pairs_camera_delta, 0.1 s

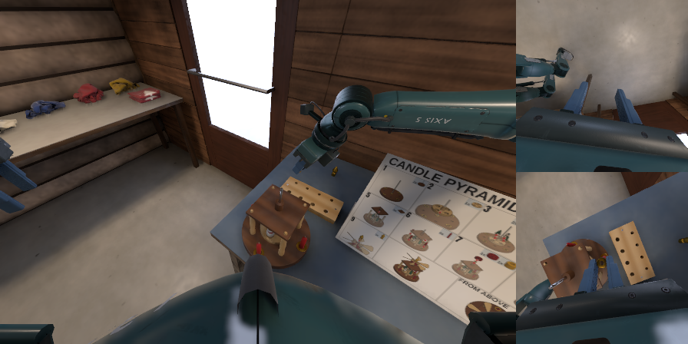R 119 -14 484, -24 48 84, 75 -46 48, 17. L -469 45 338, 1 73 69, -45 -61 65, 51. Base. Head 0 43. Camera 549, 0 -73 -69

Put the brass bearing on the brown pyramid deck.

R: position x=-23 y=+0 z=-44 rotation rx=+0.0 ry=-9.4 rz=-8.9 grip=-6 | L: position x=+0 y=+0 z=+0 | base forward=+0 left=+0 turn_left=+0.0 | head pan=+0.1 tilt=+0.0
